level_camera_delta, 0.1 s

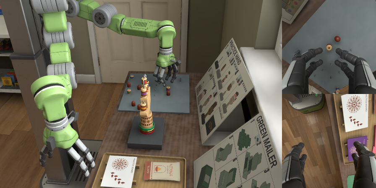R -250 636 639, 0 100 1, 94 1 -33, 126, tips 18 -74 147, 18 74 147, -18 74 147, -18 -74 147. L 87 712 1248, 0 100 0, -76 0 -64, 33, tips 18 25 146, 18 -25 147, -18 -25 146, -18 24 146. Base. Camera 771, -2 53 85, 100 5 0

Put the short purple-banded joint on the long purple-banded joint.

R500500500i500500500m500500500 L499513500500500500492t500498499i500504499m500503499r500497499
